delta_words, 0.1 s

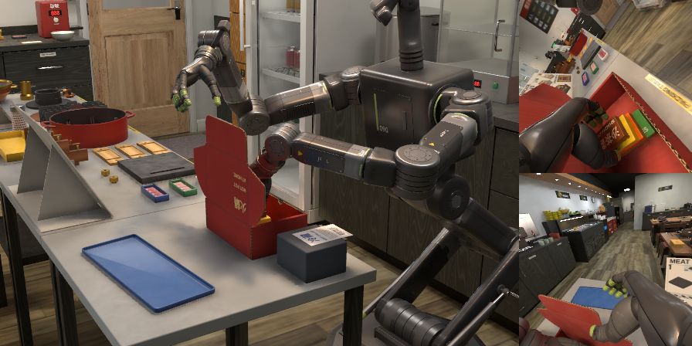R -145 350 1629, 32 71 -63, -85 -8 -52, 66, tips 15 6 125, 21 87 126, 4 87 125, -12 88 121, -27 90 109. L -27 609 1565, -19 97 -12, 52 0 -86, 58, tips 15 -9 125, 21 -82 125, 4 -82 125, -12 -81 121, -27 -82 109. Base. Camera 1443, 0 31 95, 100 1 0

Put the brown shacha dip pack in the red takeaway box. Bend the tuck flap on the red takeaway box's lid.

R right 0 open 1t500499500i500500500m500500500r500500500l500500500 L right 0 open 1t500499500i500499500m500498500r500497500l500496500 B500500500
